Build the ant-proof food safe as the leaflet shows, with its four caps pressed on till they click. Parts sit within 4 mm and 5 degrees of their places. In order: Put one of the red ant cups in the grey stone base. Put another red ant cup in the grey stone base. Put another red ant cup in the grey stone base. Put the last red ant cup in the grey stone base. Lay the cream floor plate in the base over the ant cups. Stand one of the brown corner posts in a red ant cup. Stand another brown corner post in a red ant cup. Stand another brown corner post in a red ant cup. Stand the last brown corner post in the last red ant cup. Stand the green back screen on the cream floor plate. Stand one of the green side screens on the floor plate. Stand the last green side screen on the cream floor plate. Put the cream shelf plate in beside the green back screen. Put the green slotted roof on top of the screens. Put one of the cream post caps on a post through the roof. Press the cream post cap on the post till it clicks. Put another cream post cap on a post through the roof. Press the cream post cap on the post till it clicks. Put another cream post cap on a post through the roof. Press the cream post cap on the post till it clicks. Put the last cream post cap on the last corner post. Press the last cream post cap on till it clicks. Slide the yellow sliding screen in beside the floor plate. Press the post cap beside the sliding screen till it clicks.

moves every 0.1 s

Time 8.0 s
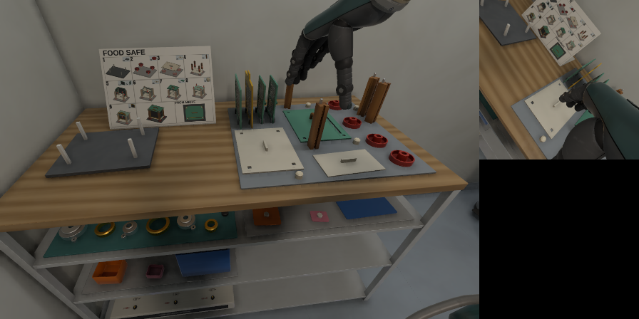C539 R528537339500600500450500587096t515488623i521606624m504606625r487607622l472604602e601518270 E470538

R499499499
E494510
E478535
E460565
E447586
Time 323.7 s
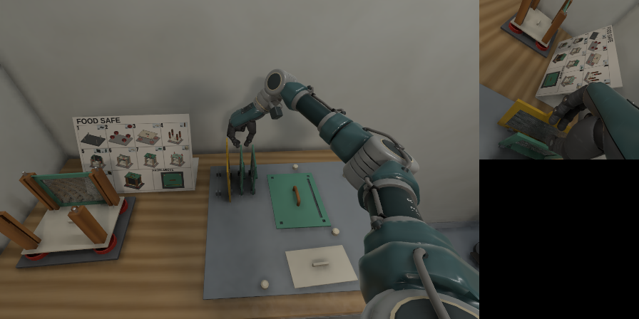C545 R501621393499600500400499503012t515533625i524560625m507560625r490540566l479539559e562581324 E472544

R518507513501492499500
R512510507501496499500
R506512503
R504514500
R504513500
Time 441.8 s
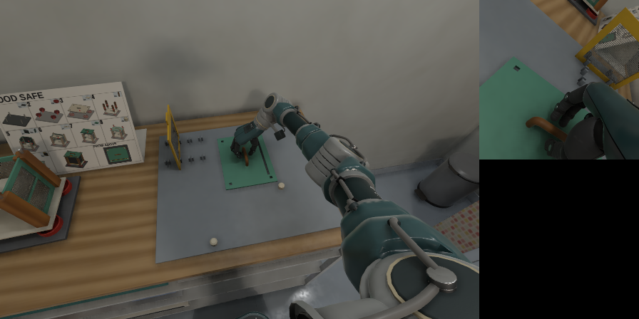C553 R502669385500600500402500481024t515528625i523567625m506566625r490541566l478539559e547599318 E477552

hold
Rt500506500i500495500m500495500
Rt500506500i500495500m500495500
Rt500505500i500495500m500495500
Rt500501500i500494500m500495500
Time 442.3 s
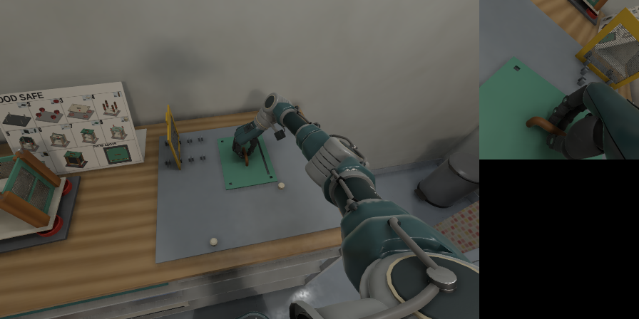C553 R502669385500600500402500481009t515535625i524559626m506559626r490541566l478539559e547599318 E477552

Rt500503498i500499499m500499499
Rt501515495i499494498m500494497r500500498l501500499
Rt503528489i498490495m500490494r500500497l501500497
Rt504533485i497485494m499486492
Rr500500497l501500497
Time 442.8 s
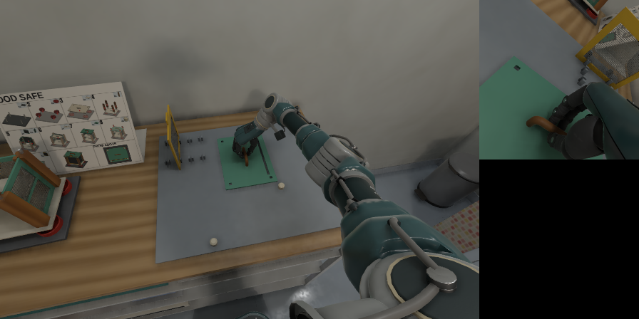C553 R502669385500600500402500481006t515537624i524558625m506558625r490540564l479539556e547599318 E477552

Rm499485493r500500497
Rt504530486l500500498
Rr499500497l500500498
hold
R500497498t503530486r500501497l500501498
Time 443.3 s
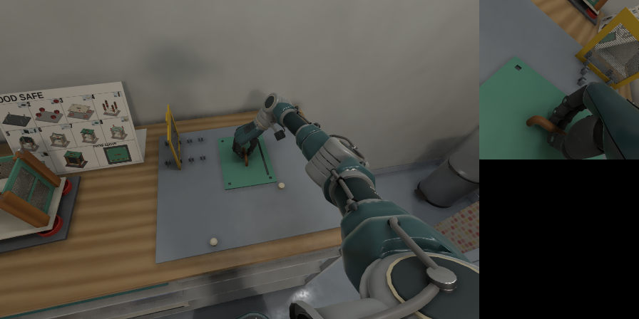C553 R502669385500600500402500481006t516537624i523558625m507558625r490540559l479539553e547599318 E477552

R500495498
R500492498
R500490498m498485492r500501498l500501499
R499489498
R499487497
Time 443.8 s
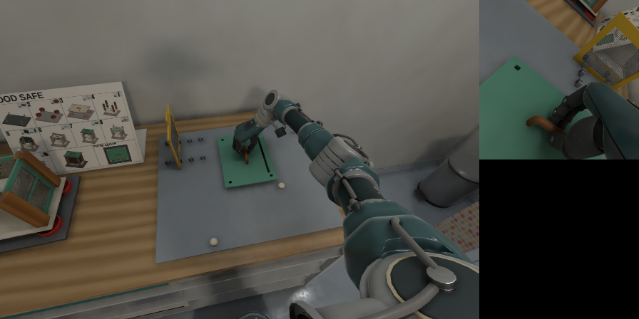C553 R502665385500600500402500481006t516537624i523558625m507558625r490542557l479541551e549599318 E477552

R499486497r499501499l500501499
R499487498
R499489499
R499492499
R500494498
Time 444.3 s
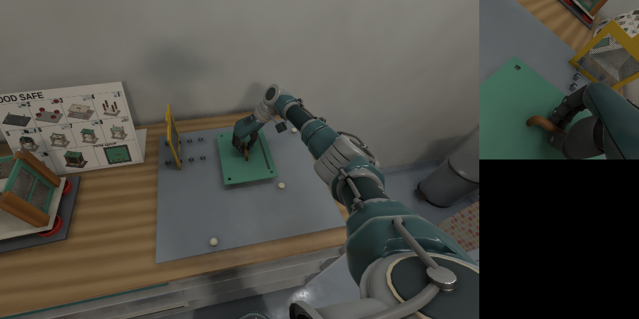C553 R502660385500600500402500481006t516537624i523558625m507558625r490543556l478542551e552598318 E477552

hold
R500498498
hold
hold
R498492497500502500500e506496501
R498484495500504500500
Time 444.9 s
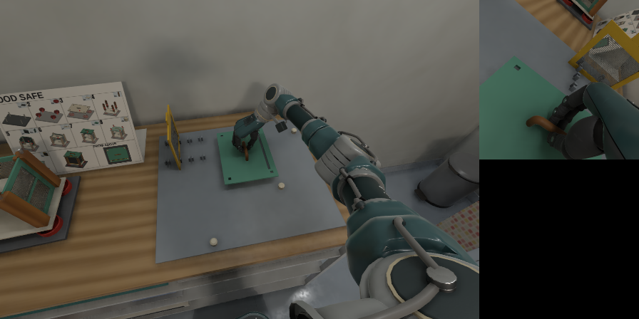C553 R502659385500600500402500482006t516537624i523558625m507558625r490543556l478542551e553597318 E477552

R498477494500506500500
R498475493500507500500
R498473494500508500500
R499473493500508500500
R499475492500507500500
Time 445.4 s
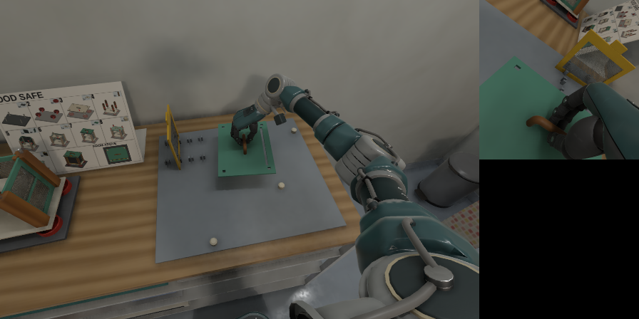C553 R501647383500600500400500494006t516537624i523558625m507558625r490543556l478542551e563595316 E477552

R499477492500507500500
R498481492500509500500
R496486492500510500500
R495489491500510500500
R495489491500510500500
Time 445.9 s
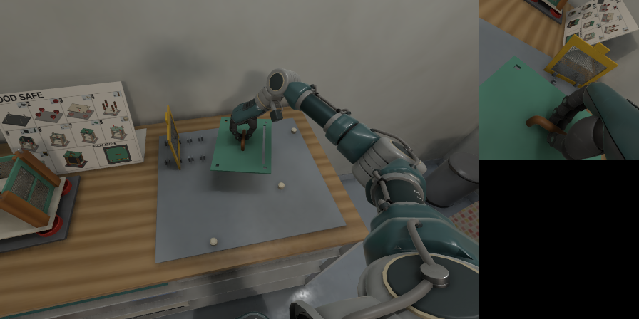C553 R500639380500600500400500508006t516537624i523558625m507558625r490543556l478542551e570594313 E477552

R495490491500511500500
R495491491500511500500
R495490491500510500500
R495489491500510500500
R495489491500510500500
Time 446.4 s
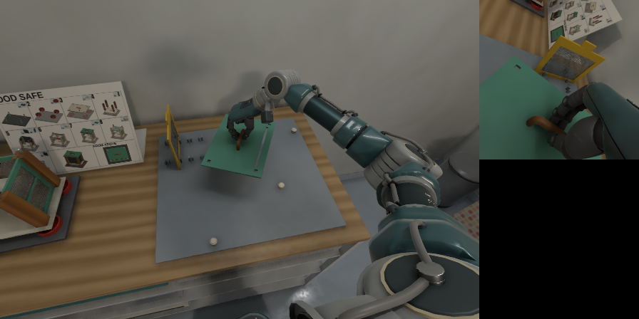C553 R498634376500600500404500528006t516537624i523558625m507558625r490543556l478542551e575593310 E477552

R494489491500510500500
R495489491500510500500
R495489491500511500500
R495489491500511500500t504530486m498484491
R494489491500510500500
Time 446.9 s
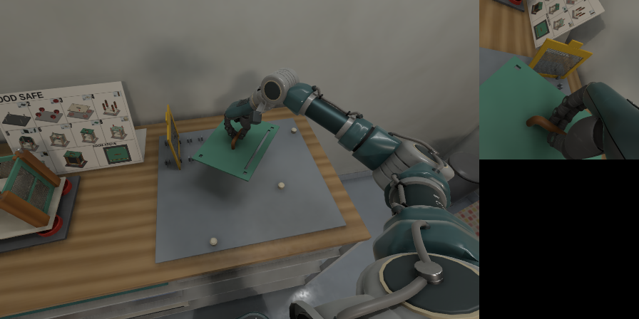C553 R495629372500600500411500545006t516537624i523558625m508558625r490543556l478542551e578592309 E477552

R495489492501510500500
R495489492501510500500
R496489492500510500500
R496489492500510500500
R496489493500511500500
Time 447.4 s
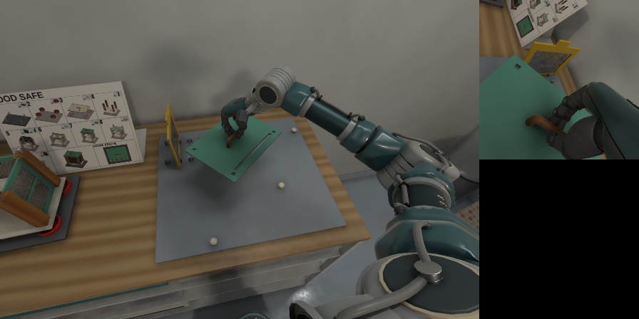C553 R494625369500600500419500559006t517537624i524558625m510557625r490543556l478542551e579591308 E477552

R495489492500511500500i498486494m495483491
R494488491500510500500
R494488490500510499500
R495488491500510499500i497487495m496484491
R495489492500510500500
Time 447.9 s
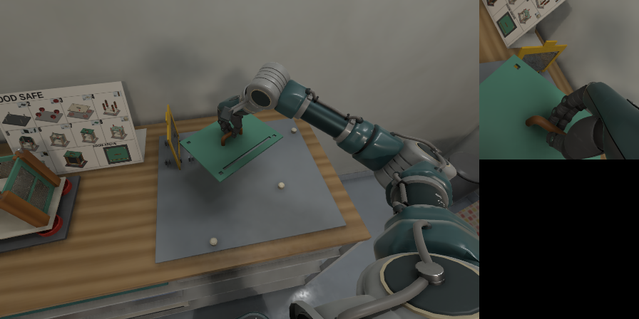C553 R491619365500600500433500574006t517537624i525558625m506557625r490543556l478542551e578591309 E477552

R495490492500510500500m499485492
R495490492500511500500m504490495e496498504
R495489492500511500500
R495489492500510500500t499530486i496486494m500489495
R496489492500510499500
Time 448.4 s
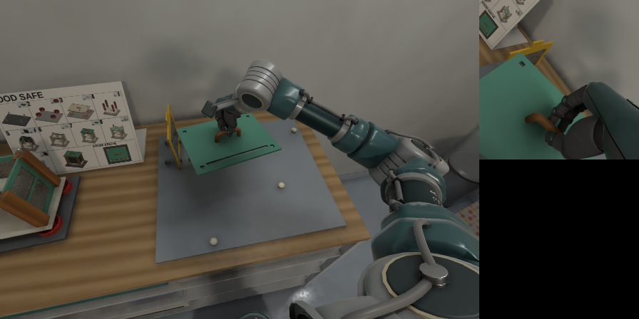C553 R489615362500600500447500585006t519537625i525558626m506556624r490543556l478542551e575591311 E477552

R496489491500510499500
R496489491500510500500
R496489491500510500500
R495488491501511500500
R494488491501511500500
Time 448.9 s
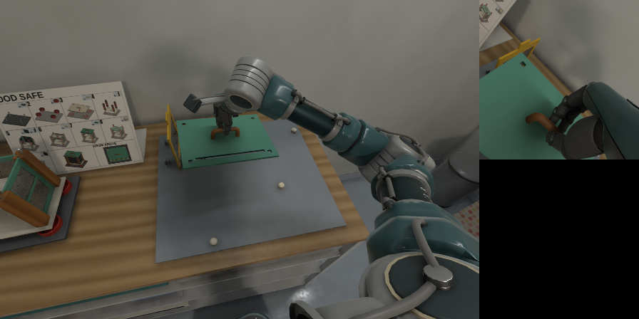C553 R487609358500600500465500594006t518537624i524559626m505557625r490543556l478542551e571591314 E477552

R494489490500510499500t499529487i497484494m500488494
R495490490499510499500
R495490491500509500500
R496491492500508500500t498529486
R497493495500506500500
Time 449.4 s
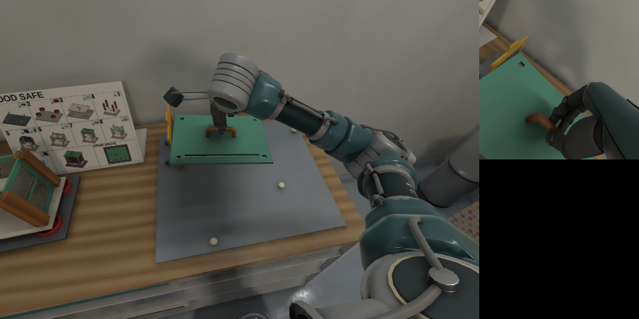C553 R485605355500600500480500598006t517537624i524559626m505557625r490543556l478542551e564591317 E477552

R497495496500504500500
hold
hold
hold
hold
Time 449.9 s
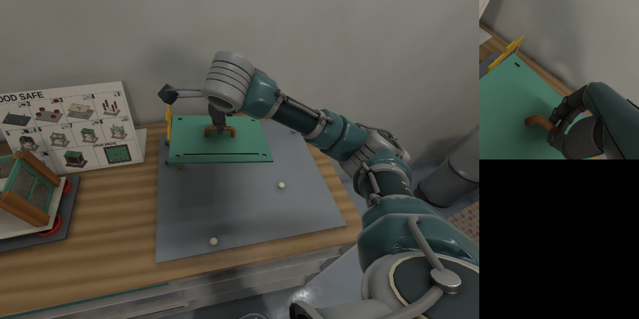C553 R485603354500600500484500599006t516537624i524558626m505558625r490543556l478542551e563591318 E477552

hold
R499499499
R499500499
hold
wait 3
B501504500
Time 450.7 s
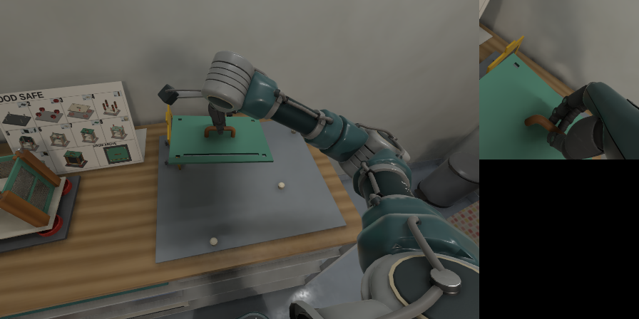C553 R484604354500600500484500599006t516537624i524558626m505558625r490543556l478542551e562591318 E477552

B503511501
B505520501
B507528502
B509536503
Rt499529487i497485493 B511543503
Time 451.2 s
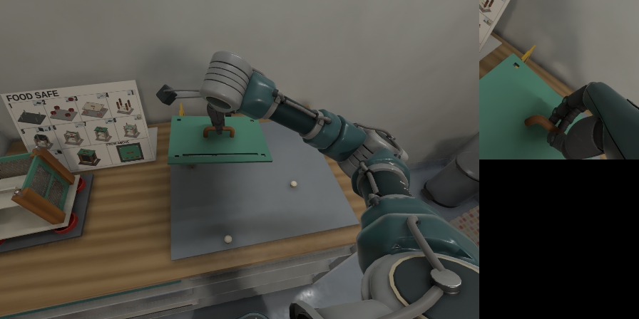C553 R484604354500600500484500599006t516537624i524558626m505558625r490543556l478542551e563591318 E477552

B513550504
B514556504
B516561504
B517565504
B517568505
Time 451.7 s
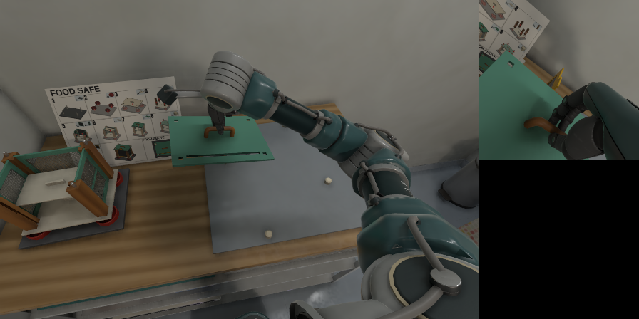C553 R484604354500600500484500599006t513537624i524557625m505558625r490543556l478542551e566591318 E477552

B517571505
B518573505
B519574505
B519573506
Rt503529487m500485493 B518572505
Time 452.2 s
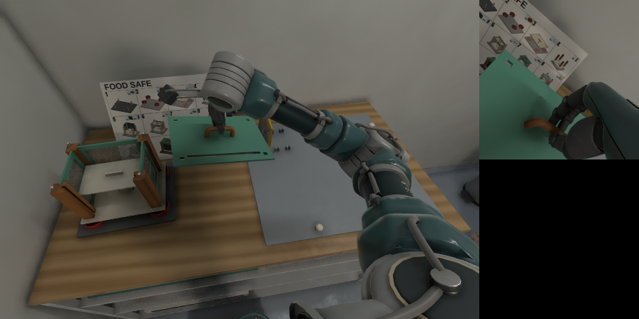C553 R485604354500600500484500599006t513537624i524557625m506558625r490543556l478542551e567591318 E477552

B518569505
B517566504
B516562504
B514558504
Rt505529487i497487495m498484492 B513552504
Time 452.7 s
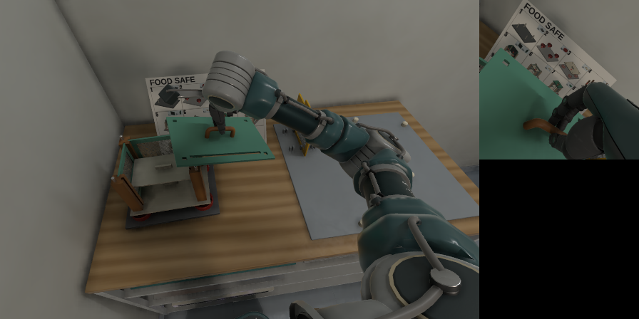C553 R485604354500600500484500599005t512537624i524557625m508558626r490543556l478542551e566591318 E477552

B512546503
B510538503
B508531502
Rt505522489i499491496m498490495 B506523502
B504515501
